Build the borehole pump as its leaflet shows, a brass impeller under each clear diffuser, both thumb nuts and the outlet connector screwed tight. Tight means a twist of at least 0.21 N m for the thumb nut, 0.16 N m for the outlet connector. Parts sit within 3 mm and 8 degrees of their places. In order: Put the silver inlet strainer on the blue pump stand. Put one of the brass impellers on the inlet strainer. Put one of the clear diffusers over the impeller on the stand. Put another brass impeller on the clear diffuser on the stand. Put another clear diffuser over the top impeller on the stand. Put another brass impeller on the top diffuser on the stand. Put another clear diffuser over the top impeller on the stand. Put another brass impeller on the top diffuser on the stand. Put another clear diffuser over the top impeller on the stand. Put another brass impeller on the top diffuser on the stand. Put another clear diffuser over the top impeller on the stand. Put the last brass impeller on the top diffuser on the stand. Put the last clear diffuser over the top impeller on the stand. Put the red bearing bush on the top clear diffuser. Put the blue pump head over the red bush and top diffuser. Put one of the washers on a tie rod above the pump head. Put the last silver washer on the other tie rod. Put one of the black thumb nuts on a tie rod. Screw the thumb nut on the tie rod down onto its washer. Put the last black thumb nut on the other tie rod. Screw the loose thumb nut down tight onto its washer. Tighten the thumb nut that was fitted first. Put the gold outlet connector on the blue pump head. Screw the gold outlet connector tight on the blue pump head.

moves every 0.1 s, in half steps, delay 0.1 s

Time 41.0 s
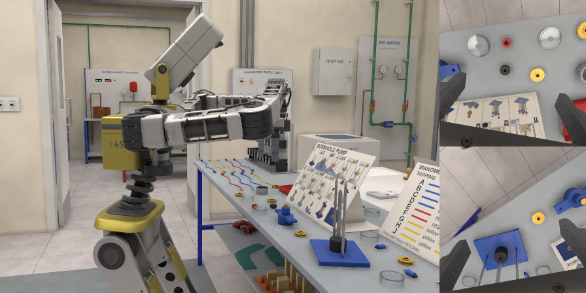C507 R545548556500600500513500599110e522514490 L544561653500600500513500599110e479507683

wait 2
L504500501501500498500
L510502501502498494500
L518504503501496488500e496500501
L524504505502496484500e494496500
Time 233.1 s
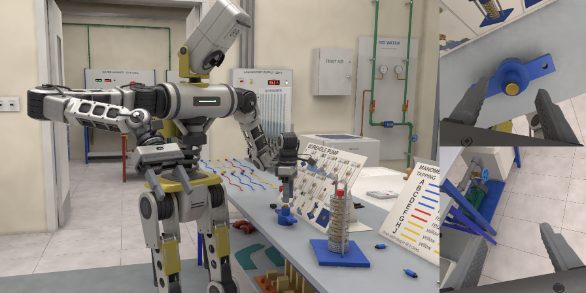C507 R476554464546569445423500436065e383505514 L563594600501600500462500408058e550566666

hold
L498500501
hold
L500502500
L501512497
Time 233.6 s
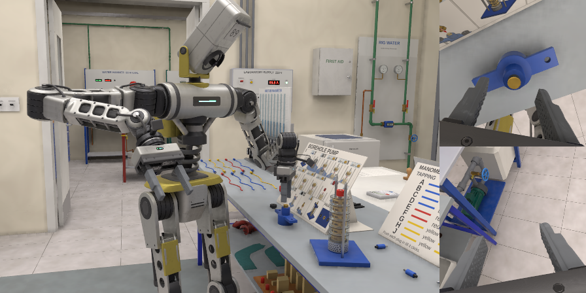C507 R476554464546569445423500436065e383505514 L562594601500600500462500408058e550566666

L501524497e505492511
L499534498e515484520
L499542498498500501500e517482520
L500542500e516482519
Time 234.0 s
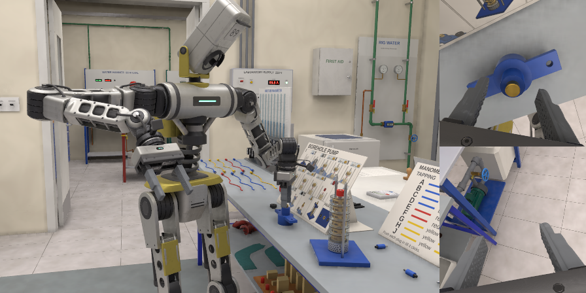C507 R476555464546569445423500436065e383505514 L562602600500600500462500408058e553563669

L500534500e508488512
L500522500
L500514500
hold
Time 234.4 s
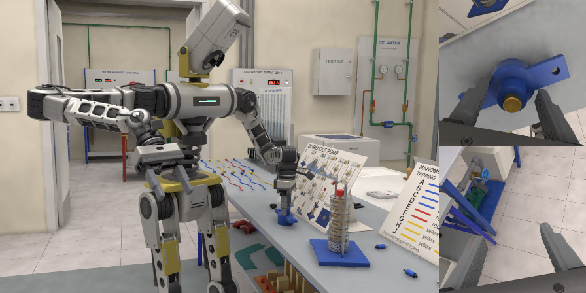C507 R476554464546569445423500436065e383505514 L562607600500600500462500408058e553562671

L500502500
L500500500500500500464
hold
hold
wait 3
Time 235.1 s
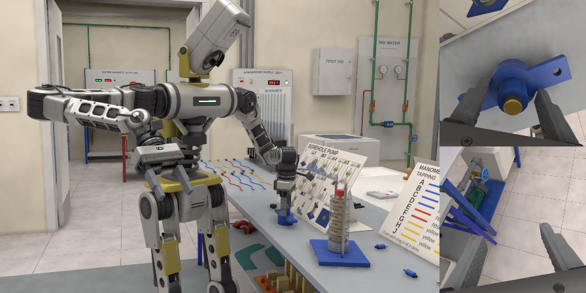C507 R476554464546569445423500436065e383505514 L562607600500600500462500408031e553562671

hold
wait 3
L500486500
L501472497
L503452489e533490485
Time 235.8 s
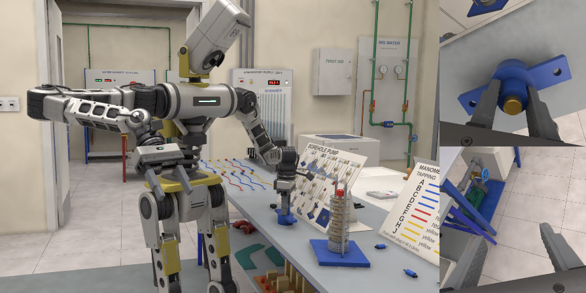C507 R476554464546569445423500436065e383505514 L562606600500600500462500408031e554562671

L506434477500502500500e560480472
L512426458500506500500e578474446
L518424439500508500500e584472423
L522424428500510500500e580466412
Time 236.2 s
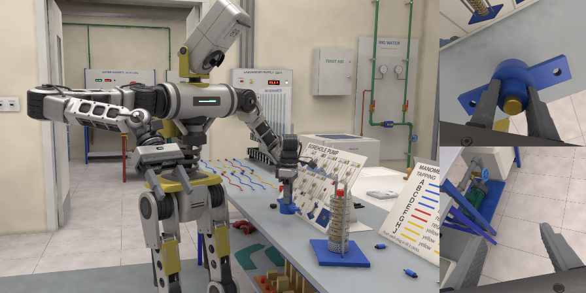C507 R476554464546569445423500436065e383505514 L564592593500600500459500409031e569557660

L521424426500510500500e572458409
L521426426500510500500e564452411
L522426424498510501500e554448412
L524428420498510501500e546442414
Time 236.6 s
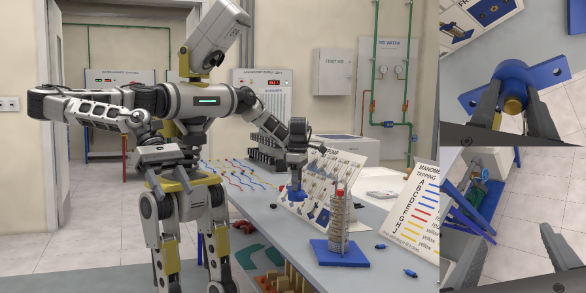C507 R476555464546570445423500436065e383505514 L569576577500600501452501412031e583547640

L524430420498510501500e537436414
L524434416498512501500e530432417
L525438413497512499500e523428423
L525444413499512498500e516420426
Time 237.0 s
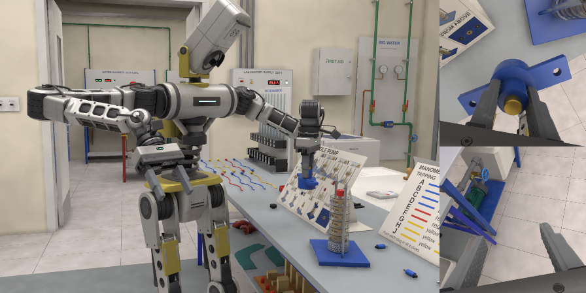C507 R476554464546569445423500436065e383505514 L574561559499600501445500416031e590532622

L525446413499512498500e509416430
L524450416497512499500e502414434
L522456424497510499500e496422444
L516466444497508499500e493440461
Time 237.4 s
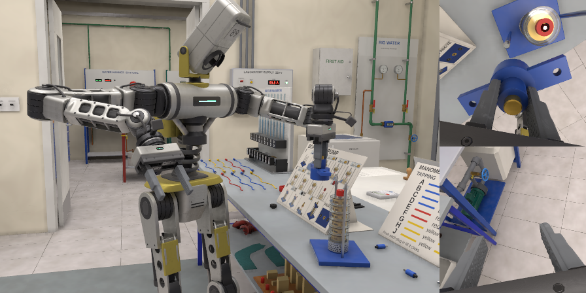C507 R476555464546570445423500436065e383505514 L579551541500600501438500422031e591514607

L511478465e493460474
L505490484e497480490
Le500494500
L500498500
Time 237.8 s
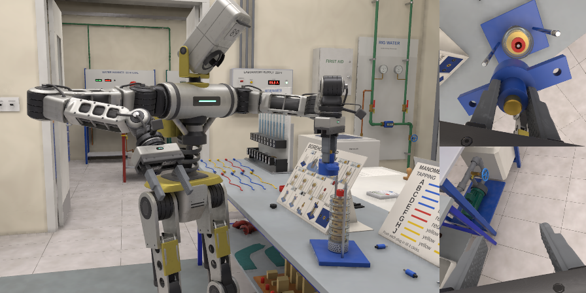C507 R476555464546569445423500436065e383505514 L581547534500600500436500423031e590509604

hold
L502498499
L512500492
L520504483500502500500
L532512475
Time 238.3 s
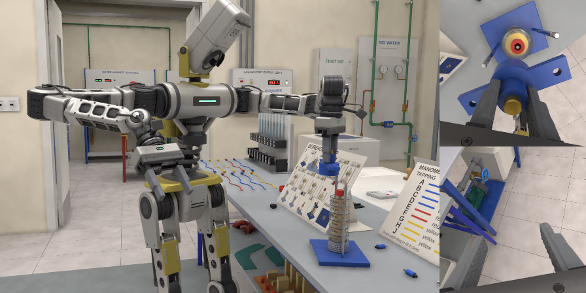C507 R476554464546569445423500436065e383505514 L583547533500600500436500423031e589509603

L536518470
L525528478
L511536490
L504534498
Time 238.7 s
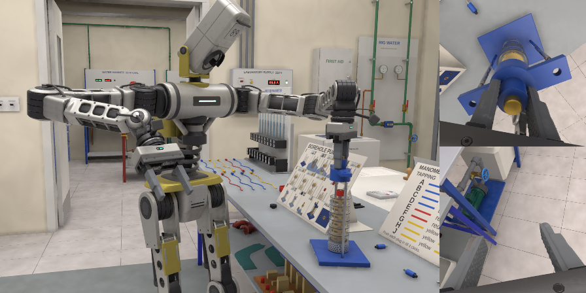C507 R476555464546570445423500436065e383505514 L589552528500600500435500424031e587511599

L500528500
L501528502
L500528500
L498522501
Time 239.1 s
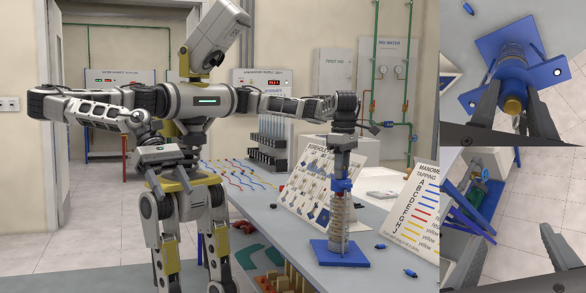C507 R476554464546569445423500436065e383505514 L589559528500600500435500424031e587514600

L498516501
L500512500
hold
hold
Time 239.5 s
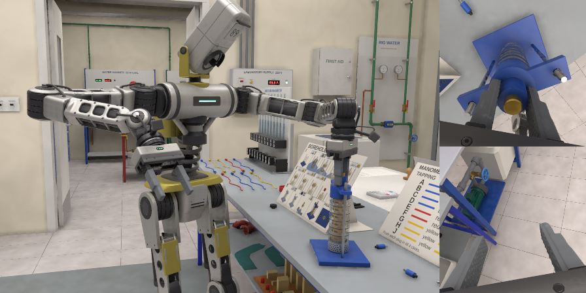C507 R476554464546569445423500436065e383505514 L589562528500600500435500424031e587515600

L500500500500500500515
L500500500500500500508
hold
hold
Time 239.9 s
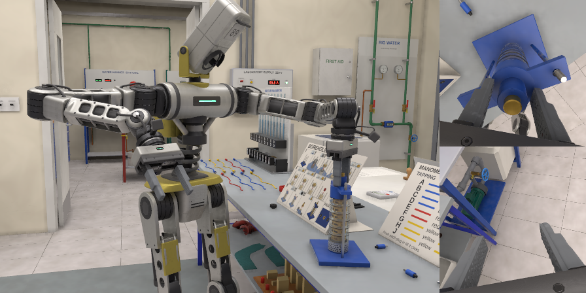C507 R476554464546569445423500436065e383505514 L589562528500600499435500424039e587515600

L500492500
L500478500
L509462504
L524448512499502498500
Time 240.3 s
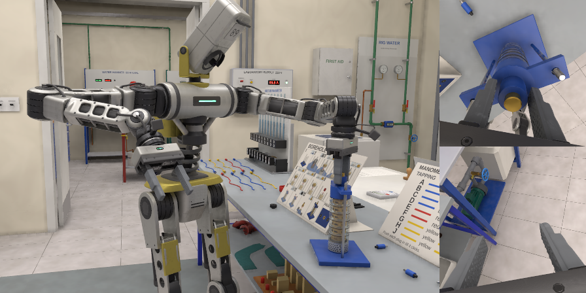C507 R476554464546569445423500436065e383505514 L589559528500600500435500424039e587513600

L546446524497502495500
L565456534495502496500e521472541
L578474547496496497491
L583492561500486500500
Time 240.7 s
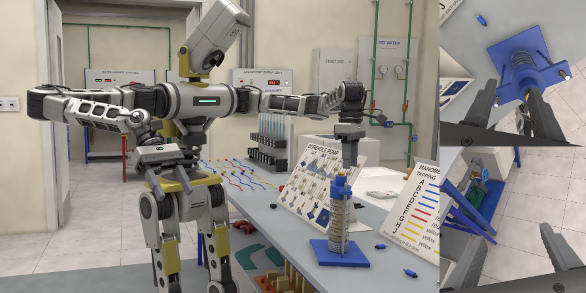C507 R476555464546569445423500436065e383505514 L601549534503600497435500424039e592508607

L579510572504480503500
L577522575505476504500
L573528577503472505500
L571532576504470507500
